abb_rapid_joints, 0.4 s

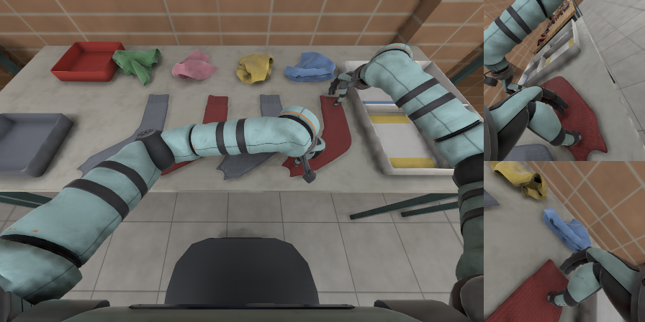R joints 60 60 -35 83 75 -77 52, 664 -332 29, 0 1 -100, 100 0 0, 44, tips 13 11 105, 18 67 105, 4 68 105. L joints 79 10 -61 99 70 -90 62, 412 -184 30, 0 0 -100, -50 87 0, 45, tips 12 -11 104, 18 -68 105, 4 -67 105. Torso joints 155. Base. Head 0 49. Camera 194 -2 446, 46 0 -89, 0 -100 0
T_ROB_R: MoveAbsJ [59.8,60.2,-34.9,83.2,75.0,-76.7,52.2], vmax, fine, tool0;
T_ROB_R: g_MoveTo 43.9;
T_ROB_R: Set_thumb [12.8,11.3,104.5];
T_ROB_R: Set_index [17.6,67.4,105.3];
T_ROB_R: Set_middle [3.7,68.2,105.2];
T_ROB_L: MoveAbsJ [78.8,9.8,-60.9,98.8,69.9,-90.5,62.2], vmax, fine, tool0;
T_ROB_L: g_MoveTo 44.5;
T_ROB_L: Set_thumb [12.3,-10.6,104.4];
T_ROB_L: Set_index [17.7,-68.0,105.5];
T_ROB_L: Set_middle [3.7,-67.5,105.2];
Set_torso [155.0];
Set_base [0.0,0.0,0.0];
Set_head [0.0,48.7];

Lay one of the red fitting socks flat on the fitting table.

T_ROB_R: MoveAbsJ [59.5,60.0,-35.0,82.9,74.7,-76.2,51.8], vmax, fine, tool0;
T_ROB_R: g_MoveTo 43.7;
T_ROB_R: Set_thumb [13.1,11.4,104.5];
T_ROB_R: Set_index [17.6,67.6,105.3];
T_ROB_R: Set_middle [3.6,68.6,105.2];
T_ROB_L: MoveAbsJ [78.4,9.8,-61.0,98.5,69.4,-90.0,61.8], vmax, fine, tool0;
T_ROB_L: g_MoveTo 44.7;
T_ROB_L: Set_thumb [12.2,-10.5,104.4];
T_ROB_L: Set_index [17.7,-68.2,105.5];
T_ROB_L: Set_middle [3.7,-67.4,105.3];
Set_base [-0.1,0.0,0.0];
